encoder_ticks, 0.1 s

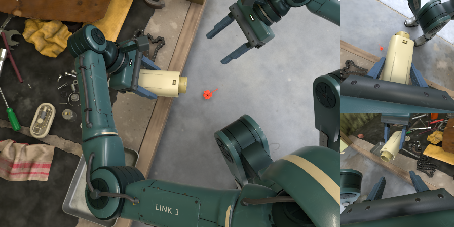R joints 26 10 -44 95 62 -69 136, 406 101 449, -1 79 -62, 100 -1 -3, 66. L joints 38 46 -43 74 91 -101 77, 409 284 412, -40 -47 -79, -84 54 10, 63. Torso joints 5. Camera 183 346 1148, 18 -9 -98, -45 -89 0
2345,2159,1551,3124,2751,1266,3592,66,2481,2572,1560,2895,3088,896,2919,63,5

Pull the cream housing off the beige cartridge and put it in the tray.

2390,2155,1490,3114,2744,1293,3637,66,2421,2617,1617,2953,3149,960,3058,54,5
